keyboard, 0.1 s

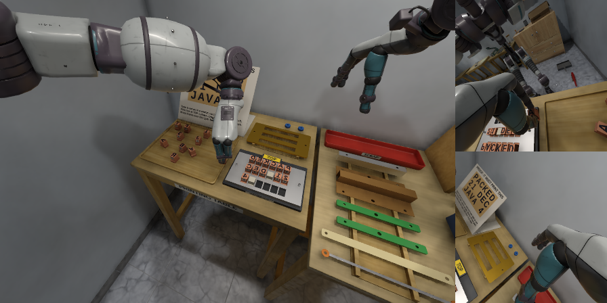R 343 238 460, 0 100 0, -5 0 100, 119, tips 21 -14 152, 30 130 154, 6 130 154. L -13 403 376, -1 100 0, 3 0 100, 5, tips 21 -40 152, 24 -75 154, 9 -56 79. Base. Head -3 46. Camera 492, 0 72 70, 100 0 0

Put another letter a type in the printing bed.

L> d3 s2 q4 x5
